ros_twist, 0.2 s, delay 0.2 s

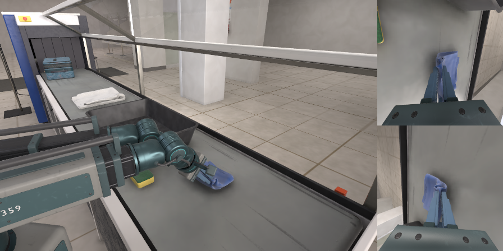R 431 -595 67, 50 -38 -78, -63 46 -63, 6. L 497 -508 64, 49 -37 -79, 64 -47 61, 9. Camera -139 -611 529, 90 13 -42, 13 -99 -1

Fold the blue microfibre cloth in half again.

right_twist: {linear: {x: -0.065, y: 0.047, z: -0.040}, angular: {x: 0.21, y: 0.28, z: 0.00}}
right_gripper: {position: 0.006}
left_twist: {linear: {x: -0.062, y: 0.047, z: -0.056}, angular: {x: 0.33, y: 0.44, z: -0.01}}
left_gripper: {position: 0.007}
